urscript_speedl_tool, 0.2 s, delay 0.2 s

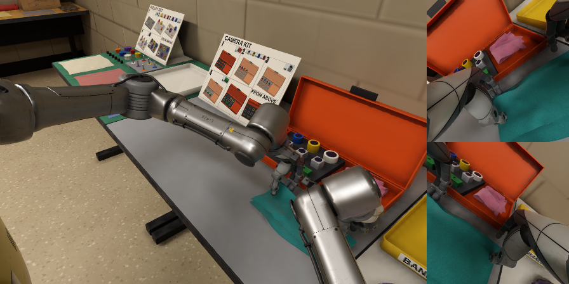R 312 556 450, 0 100 0, 79 0 61, 21, tips 14 25 134, 16 77 136, 6 47 80, -10 44 71. L 188 551 593, -14 98 -11, -78 -18 -60, 44, tips 14 -20 134, 25 -81 135, 7 -81 135, -11 -44 71. Base. Camera 585, 0 56 83, 100 0 0

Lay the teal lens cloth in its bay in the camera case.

speedl(in_tool([0.002, 0.001, -0.010, 0.00, 0.00, 0.00]), a=5) # right
rq_move(203) # right
set_thumb([0.000, 0.000, 0.000]) # right
set_index([0.000, 0.000, 0.000]) # right
set_middle([0.000, 0.000, 0.000]) # right
set_ring([0.000, 0.000, 0.000]) # right
speedl(in_tool([0.002, 0.003, -0.014, 0.06, -0.01, 0.00]), a=5) # left
rq_move(147) # left
set_thumb([0.000, 0.000, 0.000]) # left
set_index([0.000, 0.000, 0.000]) # left
set_middle([0.000, 0.000, 0.000]) # left
set_ring([0.000, 0.000, 0.000]) # left
set_base([0.000, 0.000, 0.00])
